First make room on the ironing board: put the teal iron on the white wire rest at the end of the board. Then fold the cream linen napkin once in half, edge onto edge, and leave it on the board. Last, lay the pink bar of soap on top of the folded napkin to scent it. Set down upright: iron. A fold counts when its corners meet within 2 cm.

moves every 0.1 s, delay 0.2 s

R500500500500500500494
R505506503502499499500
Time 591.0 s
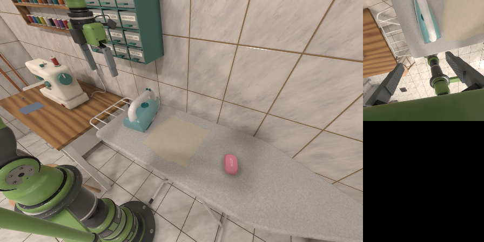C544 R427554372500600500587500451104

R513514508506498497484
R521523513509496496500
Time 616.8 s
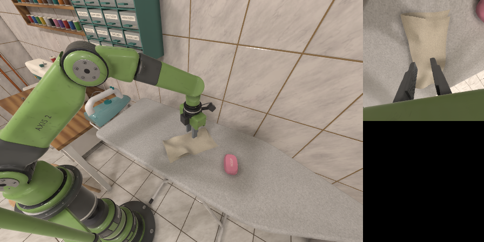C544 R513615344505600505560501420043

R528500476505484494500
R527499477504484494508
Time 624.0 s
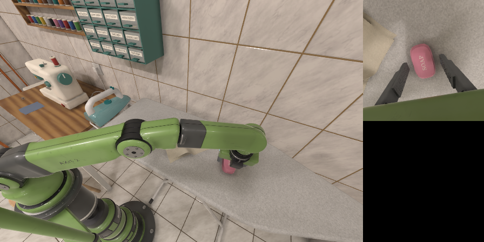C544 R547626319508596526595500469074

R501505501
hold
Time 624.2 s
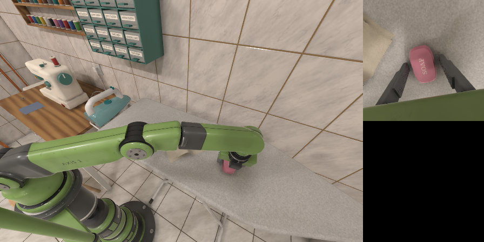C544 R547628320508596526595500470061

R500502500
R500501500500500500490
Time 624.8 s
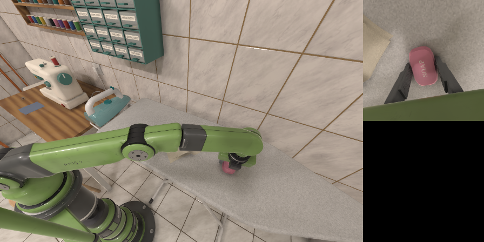C544 R547629320508596526595500470051

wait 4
R498493500500501500500
R496486500500503500500
R492478503500506500500
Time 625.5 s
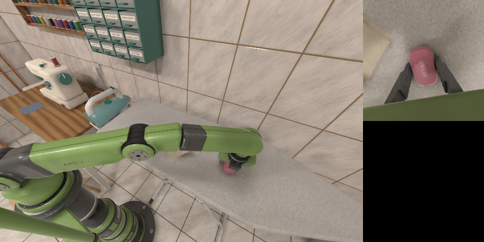C544 R547629320508596526595500469051

R487477507500510500500
R484480511500514500500
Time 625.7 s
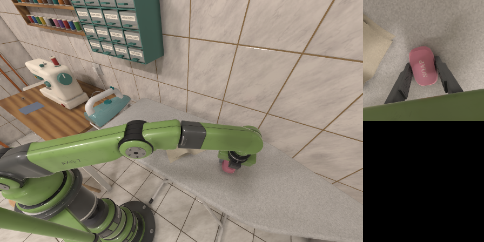C544 R546626320509596526594500467051

R482488514500518500500
R481495517500519500500
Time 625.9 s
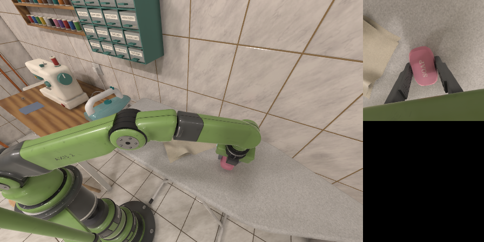C544 R543621322512596525591500459051

R480498518500519500500
R479499519500519501500
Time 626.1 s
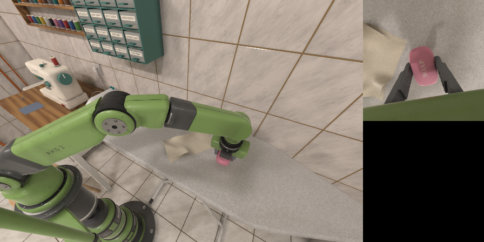C544 R540619325515596523585500447051

R479499519500519501500
R479499520500519500500
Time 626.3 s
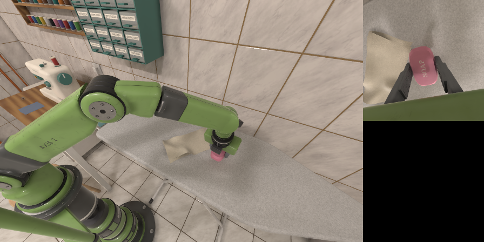C544 R535619329518596521576500435051

R479499519500519500500
R480502518500520500500
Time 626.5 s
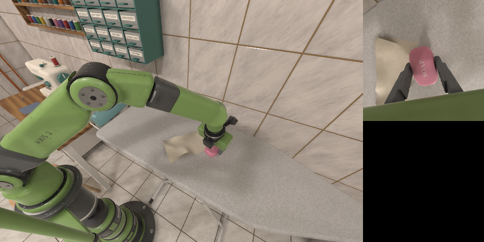C544 R531618333520596518567500426051

R482506515500519501500
R486512513500515501500
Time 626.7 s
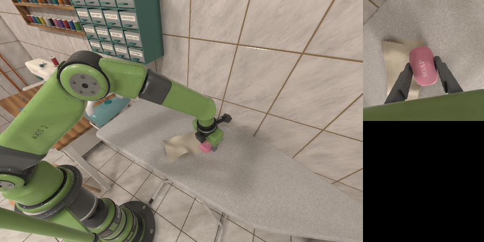C544 R527618337523596515556500417051

R489517509500510500500
R494519506500506500500
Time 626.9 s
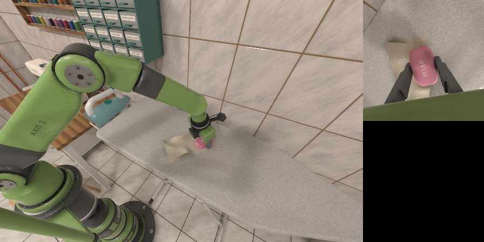C544 R523620340525596512544500410051

R497516502
R500511501
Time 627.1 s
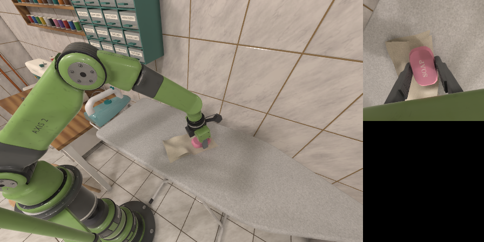C544 R521624342525596510539500408051

R500506500
hold
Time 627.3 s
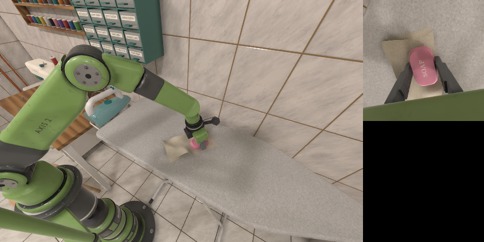C544 R521627342525596510537500407051

hold
hold
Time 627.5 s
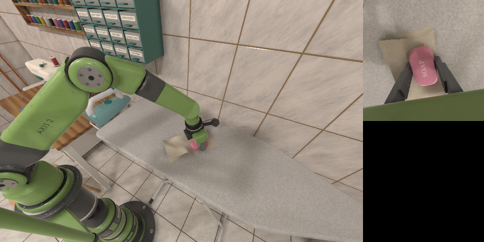C544 R521628342525596510537500407051

R500500500500500500510
R500500500500500500508
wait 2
